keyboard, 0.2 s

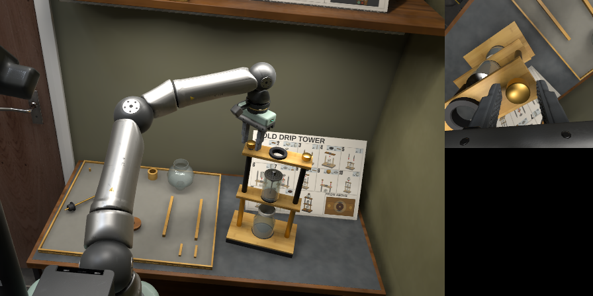R 152 748 1070, 0 100 0, -75 0 66, 41. Base. Camera 1910, 5 59 81, 100 -8 0

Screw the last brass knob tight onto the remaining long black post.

> q1
